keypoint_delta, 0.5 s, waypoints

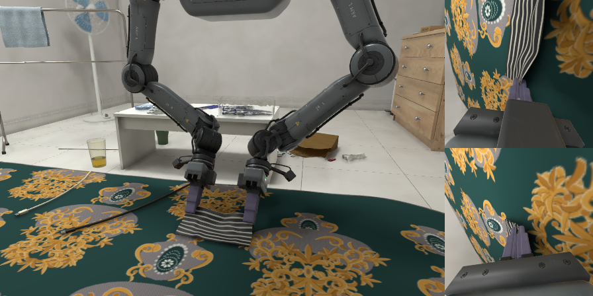R -90 402 752, -21 76 -61, 25 65 72, 3. L 65 401 698, -21 77 -60, 25 64 73, 3. Base. Camera 584, 0 29 96, 100 1 0

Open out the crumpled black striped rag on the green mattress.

R509511526496490490504509512 L509510526505510511497491489 B500500500
